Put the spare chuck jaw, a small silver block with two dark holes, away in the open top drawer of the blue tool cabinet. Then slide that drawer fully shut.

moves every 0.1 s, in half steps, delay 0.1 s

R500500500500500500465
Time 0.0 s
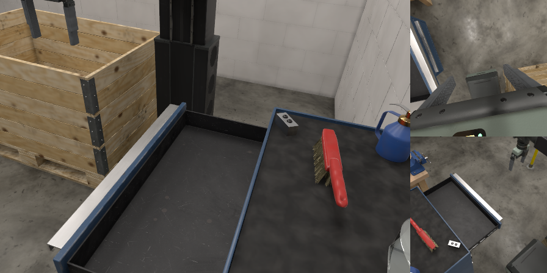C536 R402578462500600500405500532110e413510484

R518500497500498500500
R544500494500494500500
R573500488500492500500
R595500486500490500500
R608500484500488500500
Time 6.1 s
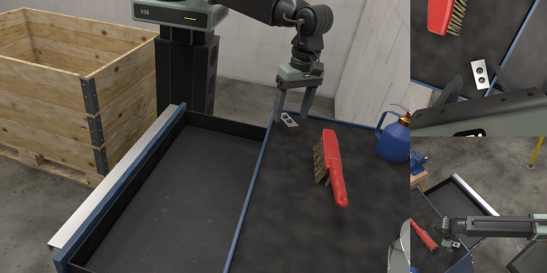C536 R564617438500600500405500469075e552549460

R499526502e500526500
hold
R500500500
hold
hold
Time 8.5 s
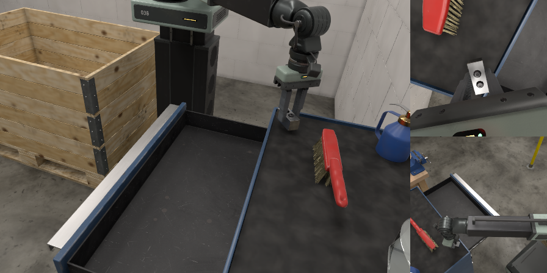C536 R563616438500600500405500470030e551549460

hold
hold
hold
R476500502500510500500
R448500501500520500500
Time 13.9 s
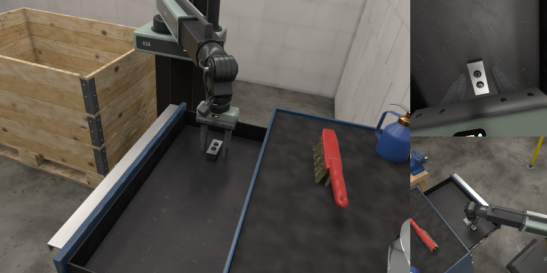C536 R513649439500600500405500532055e507582463

R500464500e499466497
R500450500e499458497
R500442500e498454499
R500440500e500454500
R500440500e500456500
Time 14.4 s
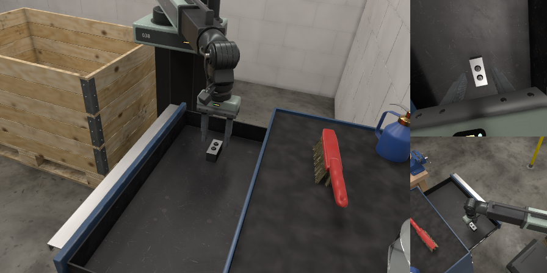C536 R513639439500600500405500532055e507573463

R500442500e500456500
R500444500e500456500
R500452500e500456500
R500468500e500470500
hold
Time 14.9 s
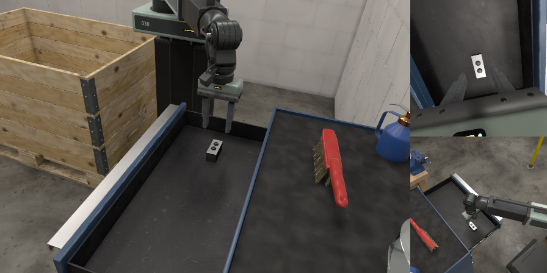C536 R513627439500600500405500532055e507561463

R500502500
hold
hold
R476500502500500500460
R450500505500500500460
R426500506501500498460
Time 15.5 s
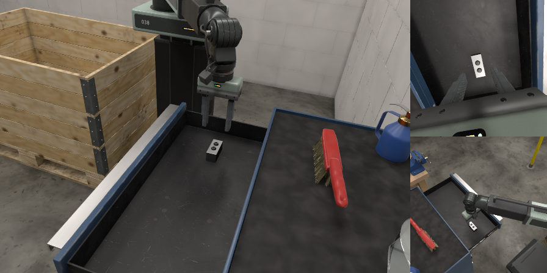C536 R512626439500600500405500531055e506559463

R411500507
R404500507
R403500506501500503465
R403500506
R404500507
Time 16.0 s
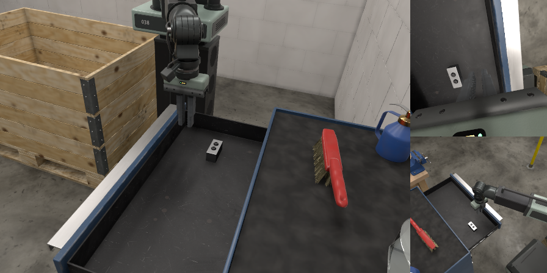C536 R489626441501600500405501531015e485559465

R404500507
R404500507
R411500507
R423500507
R441500504
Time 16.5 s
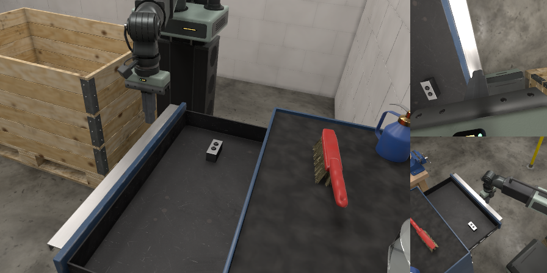C536 R464626442501600500405500531000e464559467

R460500501
R478500501
hold
hold
hold
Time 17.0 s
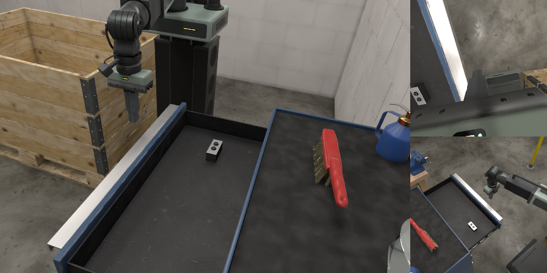C536 R454626443500600501405500531000e456559467

hold
R500502500
R500510500e501512503
R500526500e501526503
R500542500e501538503
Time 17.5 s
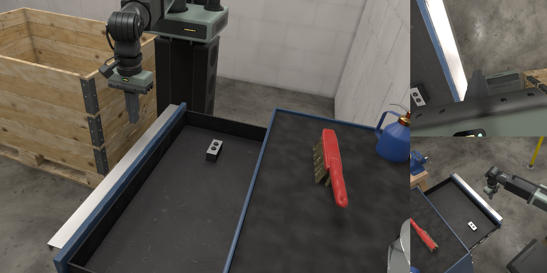C536 R454628443500600501405500531000e456560467

R502550501e501546503
R502548501e501546503
R500536500e500536500
R498518499e500518500
hold
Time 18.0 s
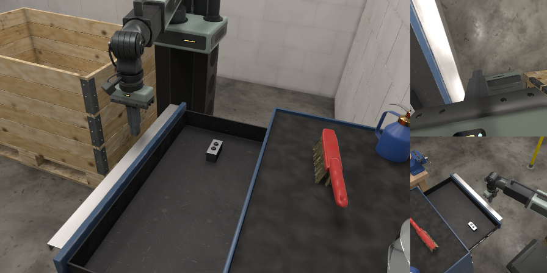C536 R454639443500600501405500531000e457571467

R500498500
hold
hold
R515500495498500499500
R532500489
R542500486
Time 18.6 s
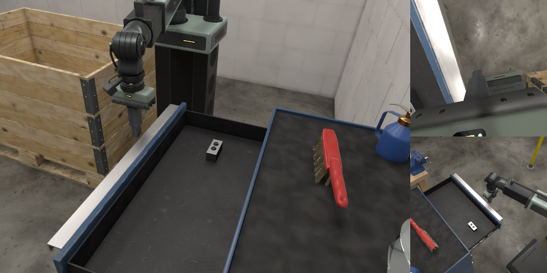C536 R456639442500600500405500532000e457572467

R547500484
R562500479
R582500473
R589500470
R589500470
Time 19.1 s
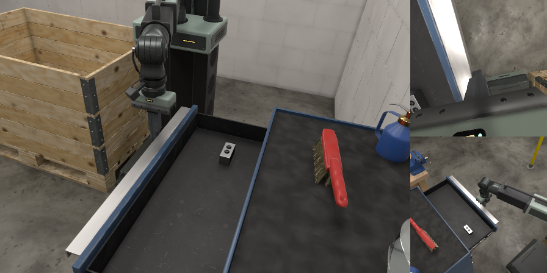C536 R472639437500600500405500532000e470572462

R589500470
R590500471
R590500471
R590500471
R590500471
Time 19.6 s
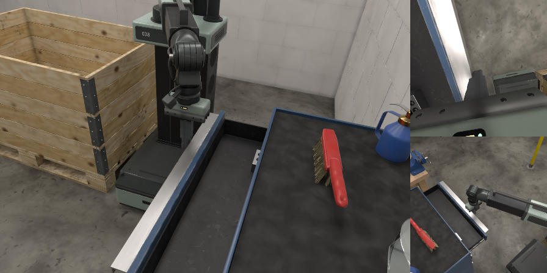C536 R495639429500600500405500532000e489572455

R589500470
R589500470
R589500470
R585500472
R576500476
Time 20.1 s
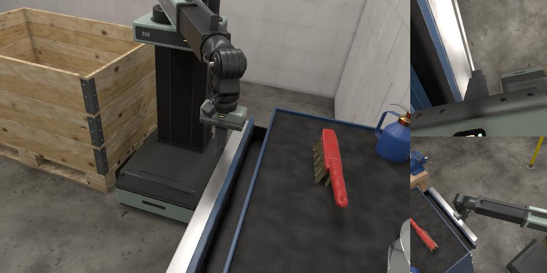C536 R518639421500600500405500532000e510572446

R561500481
R546500486
R531500491
R518500494
R507500497
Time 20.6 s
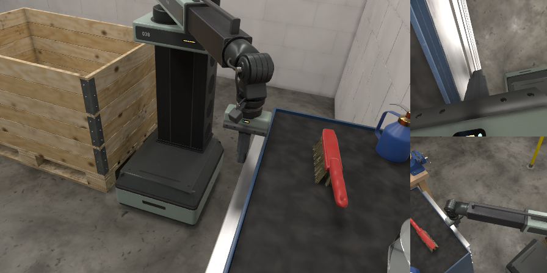C536 R531639417500600500405500532000e523572441

hold
hold
R477500507
R452500518500500500540
R426500525500502500540
R411500530500500500540
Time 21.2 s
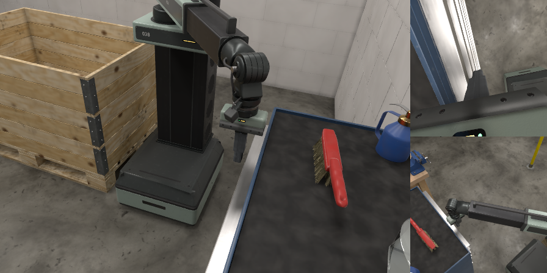C536 R526639419500600500405500532000e519572443

R406500532500500500540
R409500531502500501540
R426500525501500503540
R449500518501500503540
R473500509500500500540
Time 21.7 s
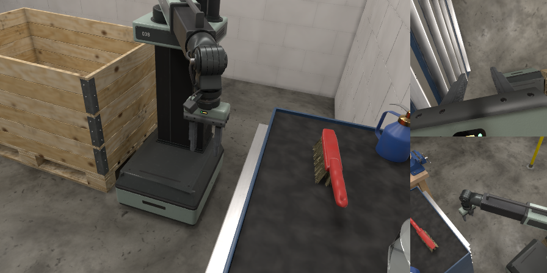C536 R504639426500600500405501532062e499572451

R492500502500500500530
hold
hold
hold
hold
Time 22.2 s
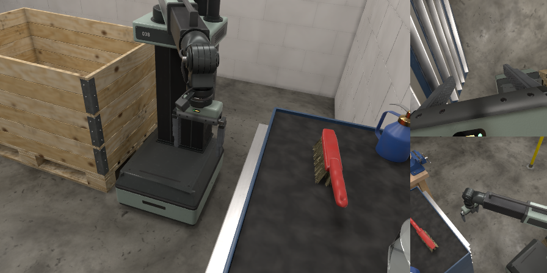C536 R500639427500600500405500532110e496572452

hold
hold
hold
hold
hold
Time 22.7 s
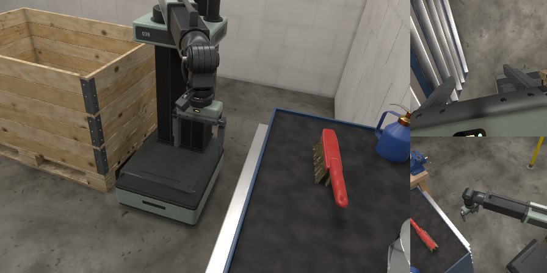C536 R500639427500600500405500532110e496572452

hold
hold
hold
hold
hold
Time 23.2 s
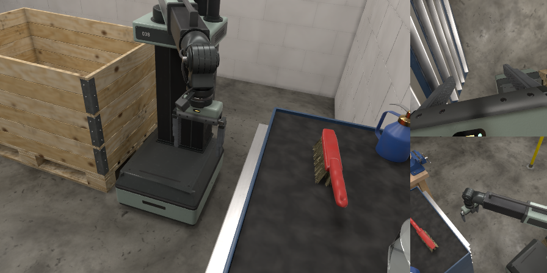C536 R500639427500600500405500532110e496572452

done
